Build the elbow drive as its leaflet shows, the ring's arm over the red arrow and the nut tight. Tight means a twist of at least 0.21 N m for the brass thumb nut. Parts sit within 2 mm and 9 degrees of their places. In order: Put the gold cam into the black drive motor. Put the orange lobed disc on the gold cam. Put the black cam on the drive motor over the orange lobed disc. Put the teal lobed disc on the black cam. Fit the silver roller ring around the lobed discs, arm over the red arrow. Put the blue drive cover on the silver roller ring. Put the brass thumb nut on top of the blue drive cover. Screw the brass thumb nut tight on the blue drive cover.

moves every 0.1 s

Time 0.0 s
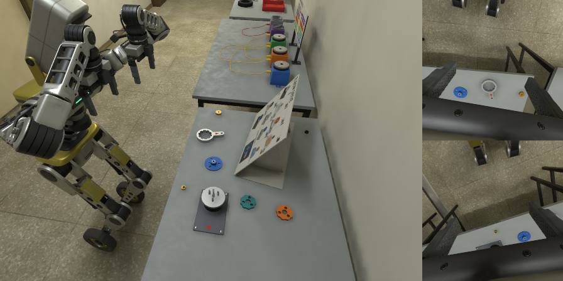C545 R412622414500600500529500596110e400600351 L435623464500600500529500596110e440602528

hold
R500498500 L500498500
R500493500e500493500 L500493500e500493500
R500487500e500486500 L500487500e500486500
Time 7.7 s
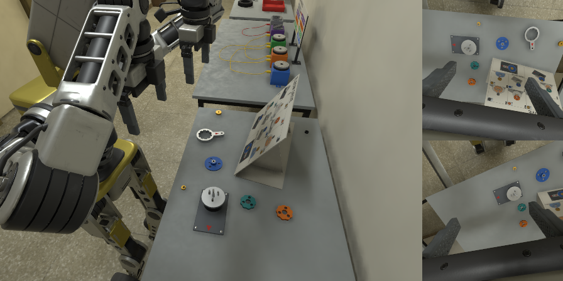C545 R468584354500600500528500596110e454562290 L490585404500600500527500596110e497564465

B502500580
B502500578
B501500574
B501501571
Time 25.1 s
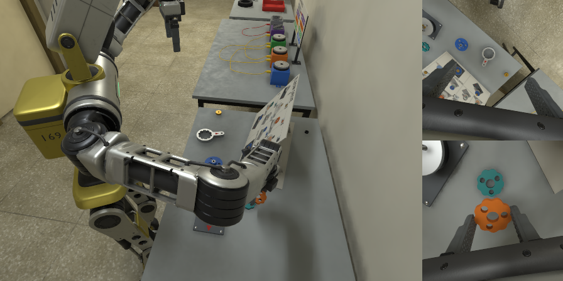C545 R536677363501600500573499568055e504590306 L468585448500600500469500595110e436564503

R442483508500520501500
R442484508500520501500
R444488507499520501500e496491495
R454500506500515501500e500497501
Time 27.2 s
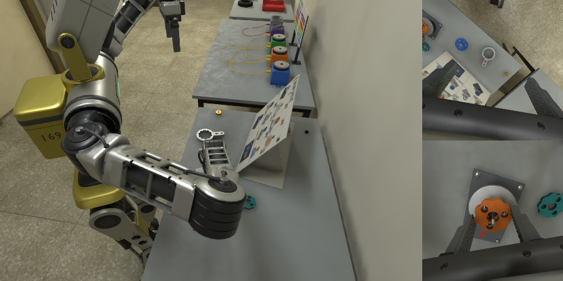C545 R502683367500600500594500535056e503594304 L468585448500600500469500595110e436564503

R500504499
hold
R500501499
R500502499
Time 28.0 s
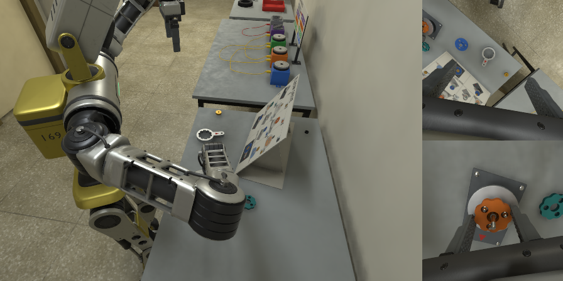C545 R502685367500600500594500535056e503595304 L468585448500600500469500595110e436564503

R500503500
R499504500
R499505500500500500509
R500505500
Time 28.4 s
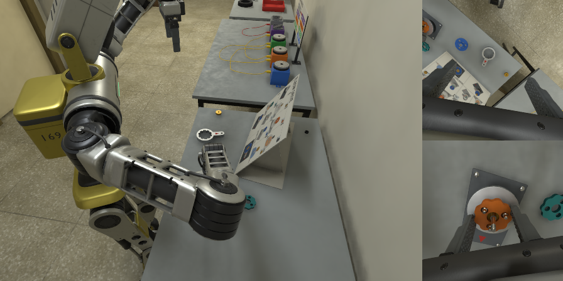C545 R501686367500600500594500535056e503596304 L468585448500600500469500595110e436564503

R501503500
hold
hold
hold
hold
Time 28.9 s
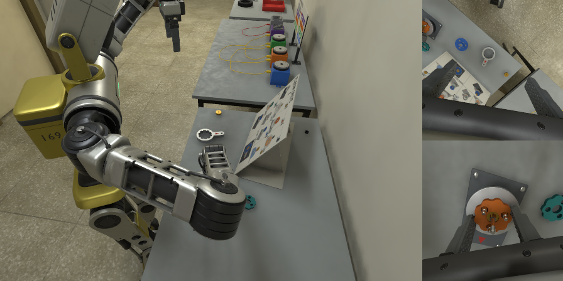C545 R502687367500600500594500535056e503596304 L468585448500600500469500595110e436564503

R500500500500500500514
hold
hold
hold
R500495501
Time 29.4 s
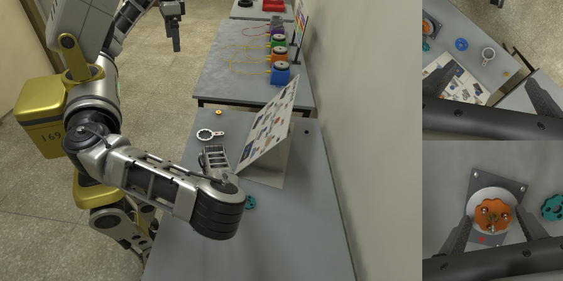C545 R502687367500600500594500535070e503596304 L468585448500600500469500595110e436564503

R500487500
R500477500
R499468499500501500500
R498462489500505500472e487480481
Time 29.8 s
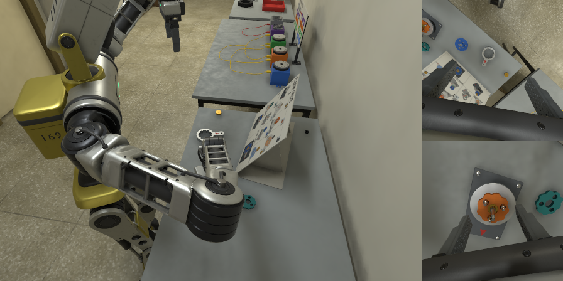C545 R502677367500600500594500534070e501592301 L468585448500600500469500595110e436564503

R496460472500512500500
R495462458500517500500
R494468451500519500500
R494473447499519500500
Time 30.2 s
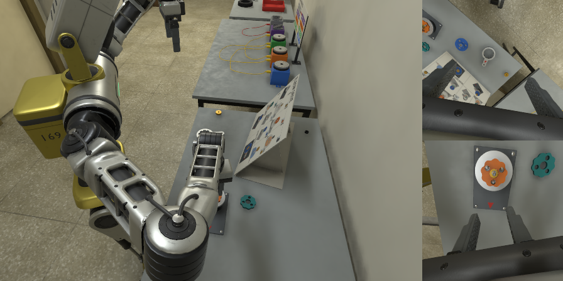C545 R500661351501600501599499513042e485588282 L468585448500600500469500595110e436564503

R494475446499519501500
R494476445499518501500
R493478444499519500500
R493480448499517500500
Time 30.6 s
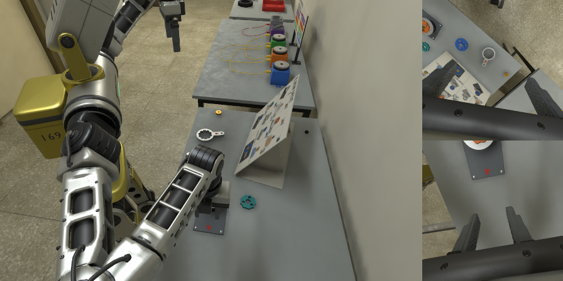C545 R497650328501600501599499485042e457599267 L468585448500600500469500595110e436564503

R494483456499513501500e458526493
R496487467499509501500
R498492479499505501500
R499496489
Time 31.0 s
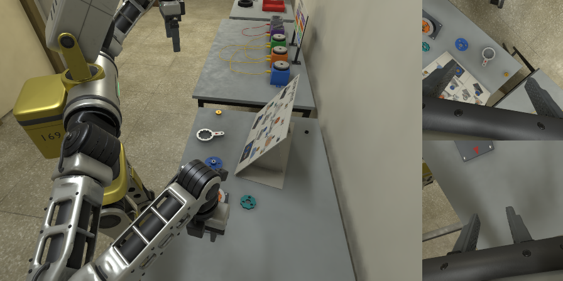C545 R495644313500600501596500471042e444608266 L468585448500600500469500595110e436564503

R500499495499501500500
hold
hold
hold
B500500502
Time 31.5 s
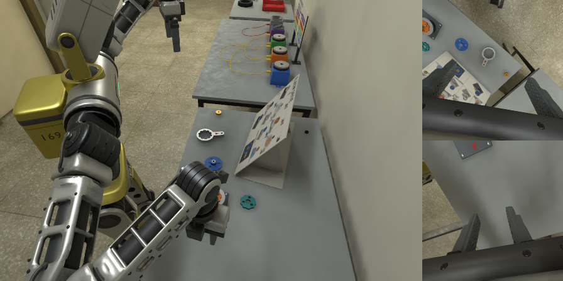C545 R495644312500600500596500471042e443608265 L468585448500600500469500595110e436564503

B500500510
B500500521
R500500501 B500500533
B500500543
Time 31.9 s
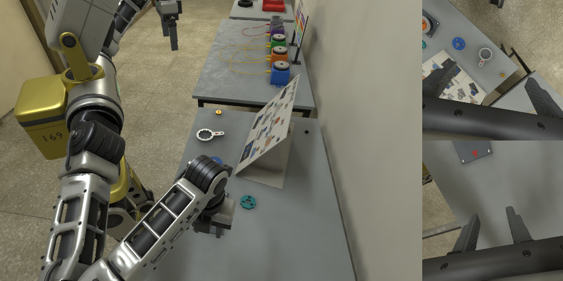C545 R499644317500600500597500476042e450608268 L465585452500600500464500593110e429564505

R500500501 L499500501 B501500553
B501500561
R501500501 B500500567
B500500572
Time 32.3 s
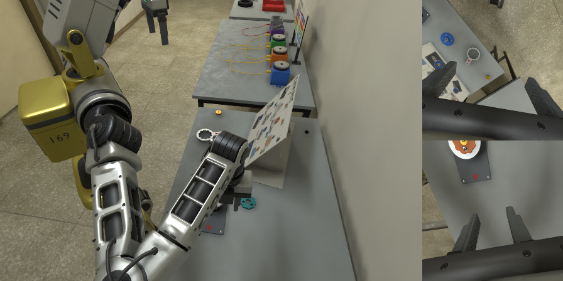C545 R511644335500600500600500494042e472608277 L452585461500600500448500585110e408564507

B500500576
B501500578
B501500579
B501500578
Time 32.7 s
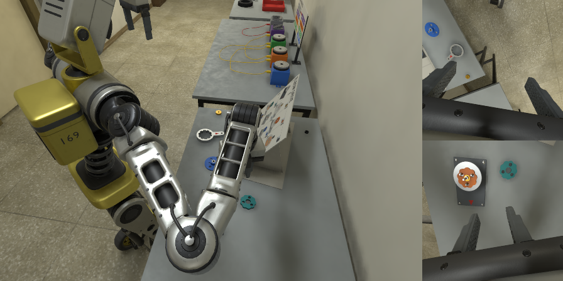C545 R520644361500600500598500517042e496607296 L434585469500600500429500571110e380564504

B500500575
B500500570
B500500563
B501500556
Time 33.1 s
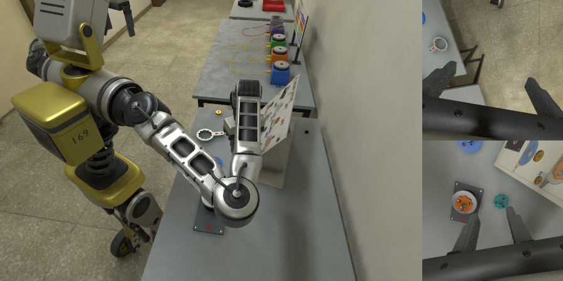C545 R524644385500600500593500538042e514607316 L416585473500600500416500554110e356564495

B501500548
B500500538
R500500499 B500500527
B500500516
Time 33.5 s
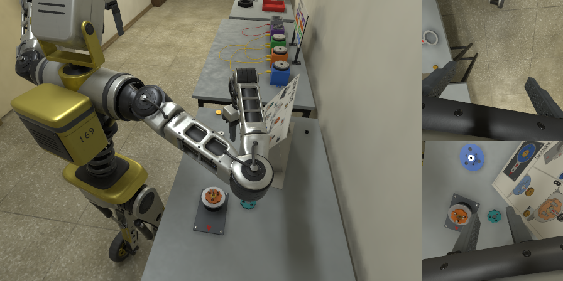C545 R523644399500600500587500549042e522607330 L406585474500600500410500543110e344564488

R500500499 L502500500 B501500507
B508500506
B521500511
B534501520
